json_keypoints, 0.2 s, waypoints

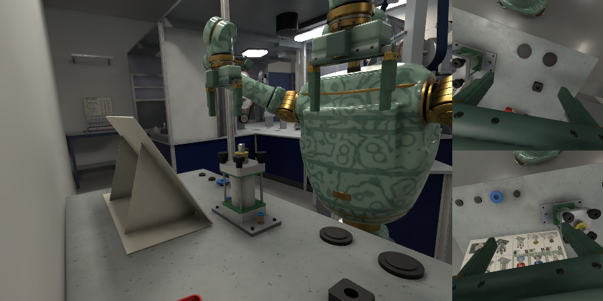R 466 -198 1110, 0 0 -100, 0 100 0, 110. L 462 147 1119, 0 0 -100, 0 100 0, 110. Base. Camera 894 353 1125, -60 -78 -18, -78 62 -5
{"right": {"points": [466.4, -198.1, 1230.4, 466.2, -263.1, 1110.4, 466.2, -133.1, 1110.3]}, "left": {"points": [461.9, 147.2, 1239.1, 461.7, 212.2, 1119.1, 461.8, 82.2, 1119.2]}, "base": [0.0, 0.0, 0.000]}

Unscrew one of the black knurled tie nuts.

{"right": {"points": [466.2, -197.9, 1230.1, 466.2, -262.9, 1110.1, 466.1, -132.9, 1110.1]}, "left": {"points": [461.8, 147.1, 1239.5, 461.7, 212.1, 1119.5, 461.9, 82.1, 1119.5]}, "base": [19.0, -10.4, 0.053]}
